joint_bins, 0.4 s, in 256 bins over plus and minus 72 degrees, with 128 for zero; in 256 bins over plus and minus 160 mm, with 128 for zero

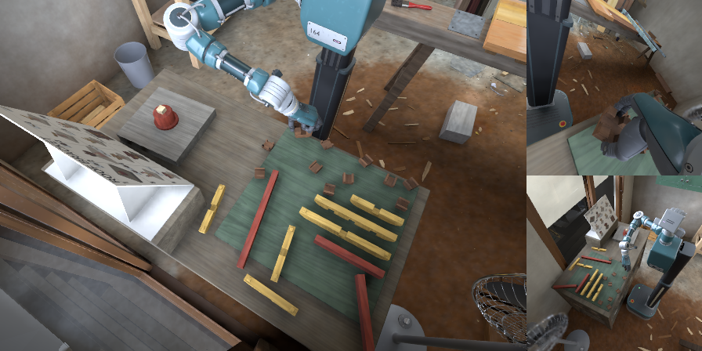R joints 81 28 -107 121 100 -48 -49, 277 69 915, 0 0 -100, -65 76 0, 53, tips 15 13 124, 23 81 125, 6 81 125, -10 40 61, -21 40 55. Torso joints 743. Base. Camera 849 315 1707, -38 -28 -88, -58 81 0

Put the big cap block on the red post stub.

136 156 134 130 146 116 110 101 128 128 128 128 128 128 128 128 128 128 128 126 128 128 127 127 128 128 128
